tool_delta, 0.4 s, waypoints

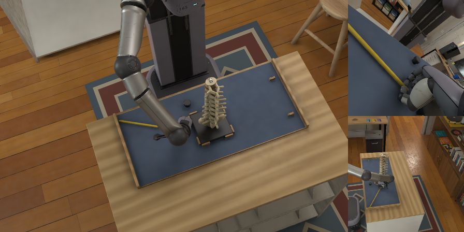R -88 1682 738, 0 100 0, 23 0 97, 0, tips 14 30 89, 16 43 91, 6 37 55, -8 34 49. Base. Camera 2475, -7 90 43, 100 7 0

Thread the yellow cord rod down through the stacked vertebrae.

R502500451500487500500t503519488i505481484m500501498r500501498 B500500500
